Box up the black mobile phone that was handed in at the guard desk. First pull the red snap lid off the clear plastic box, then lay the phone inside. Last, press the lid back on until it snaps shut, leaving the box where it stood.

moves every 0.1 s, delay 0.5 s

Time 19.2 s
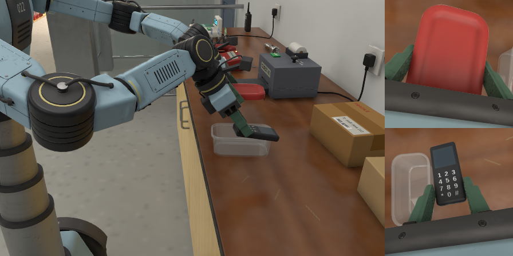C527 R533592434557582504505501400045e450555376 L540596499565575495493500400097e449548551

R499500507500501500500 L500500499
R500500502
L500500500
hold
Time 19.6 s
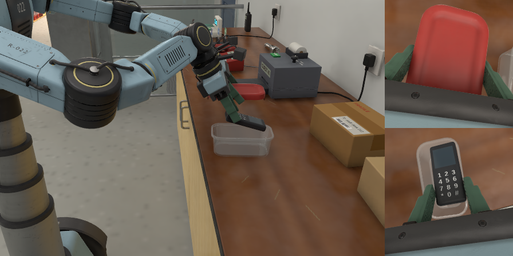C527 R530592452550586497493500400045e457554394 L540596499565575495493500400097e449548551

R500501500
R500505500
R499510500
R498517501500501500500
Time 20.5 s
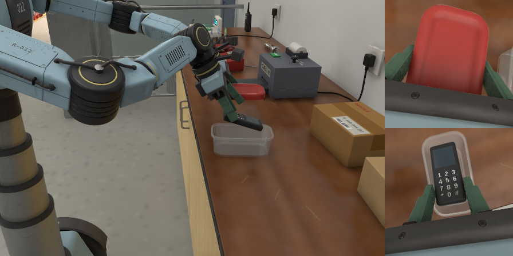C527 R530595455549587496492500400045e457555399 L540596499565575495493500400097e449548551

R500510500
R500509500500501500514
R500505500500501500506
hold
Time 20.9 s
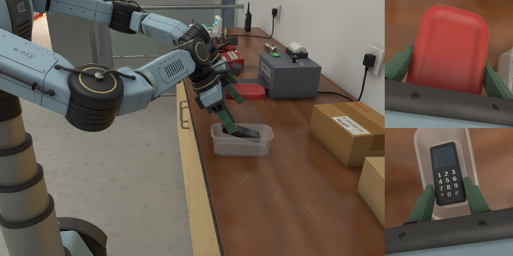C527 R529604455549587495491500400045e456559400 L540596499565575495493500400097e449548551

R499501499500500501497
R500500499
hold
hold
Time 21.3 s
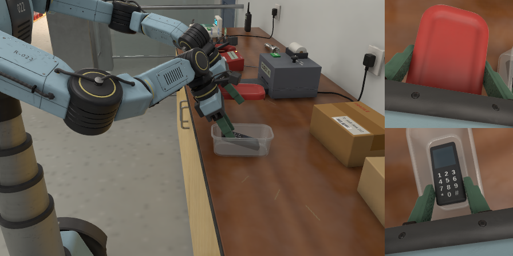C527 R529609455549587495490500401052e455561400 L540596499565575495493500400097e449548551

R500493501
R500485500 L500500499
R499474497500499499500 L500500494
R496467492500499498500 L500499485
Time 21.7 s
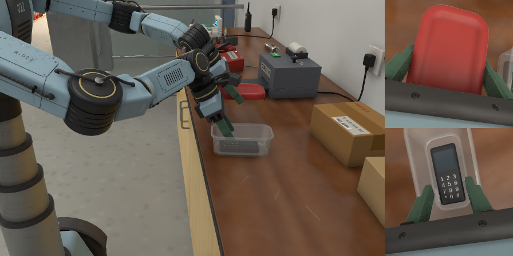C527 R529609455549587495490500401050e455561401 L540596499565575495493500400097e449548551

R489474477500499496500 L500498472499500500500
R482487462500498494540 L500498460
R479494454500497493540 L500498451499501500500
R478497452500497492540 L500497447498501500500
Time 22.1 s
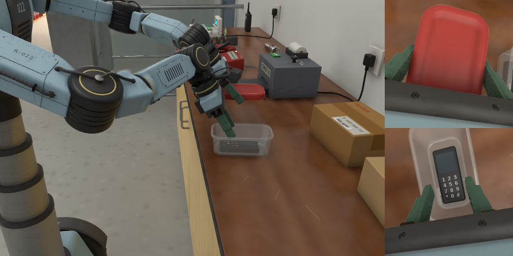C527 R529605455549587495490500401050e456560400 L540596499565575495493500400097e449548551

R477499453500498492540 L499497447498500500500
R477499454500498492529 L499499449498500500500
R479499457500497493500 L499505458498500500500
R482499461499498494500 L500511470497500500500
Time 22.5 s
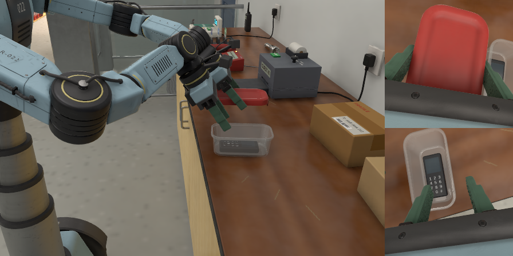C527 R523595443556583496493500400060e454558387 L540596485565576494493499400097e451549542

R487499473499499496500 L500514485497500500500
R492499484500499497500 L500513495498500500500
R497500493 L500508499
hold
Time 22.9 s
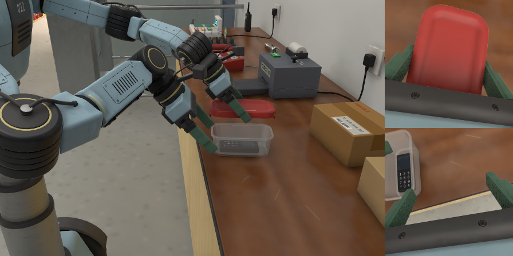C527 R513594423566575498497501400110e440559363 L539595462565576491492496400097e452548522

R500500500
hold
hold
hold
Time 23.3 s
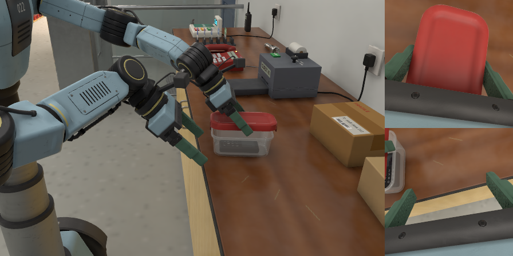C527 R507593413571571499499500400110e429556350 L539601456565576489492492401097e450550513

L500502500
L500505500
L499509499
L499511500
L500508500
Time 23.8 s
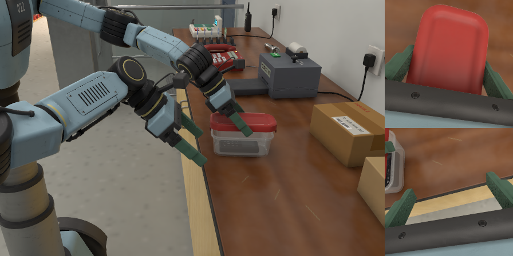C527 R507593412571571499499500400110e429555350 L539601456565576489492492401097e450550513

L500503499
L500500498
L500500498
L500502499504500499500
